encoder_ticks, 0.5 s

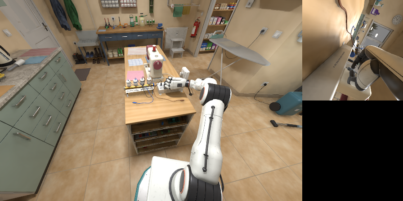R joints 10 55 70 -67 -96 5, 831 142 91, 76 59 -25, -61 79 4, 0, tips 25 51 155, 26 79 157, 9 62 95, -14 58 85, -30 57 77. Torso joints 480. Camera 21 169 686, 67 11 -74, 16 -99 0
2160,2672,2849,1290,952,2109,0,25,51,155,26,79,157,9,62,95,-14,58,85,-30,57,77,480

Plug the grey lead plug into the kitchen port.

2160,2680,2844,1290,951,2108,0,25,55,153,27,75,155,9,63,96,-15,59,85,-30,58,76,480
